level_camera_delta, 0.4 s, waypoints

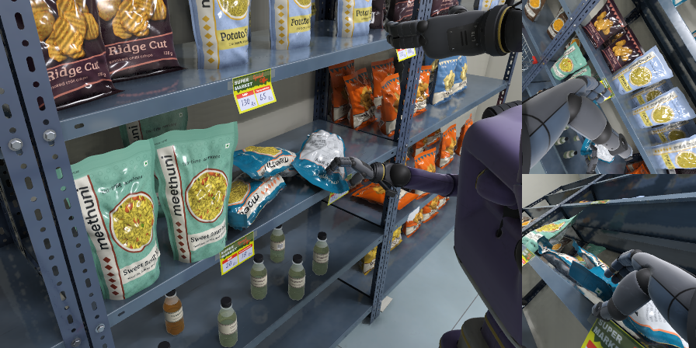R 219 597 1109, -88 47 -5, -47 -88 -1, 49, tips 17 8 106, 26 73 107, 7 73 107. L 259 95 703, -5 2 100, 95 -31 5, 83, tips 17 11 104, 26 -92 107, 7 -92 107. Camera 1547, 0 46 89, 100 1 0

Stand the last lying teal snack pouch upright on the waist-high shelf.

R497500500500500500486t500506500i500492500m500492500 L500500500
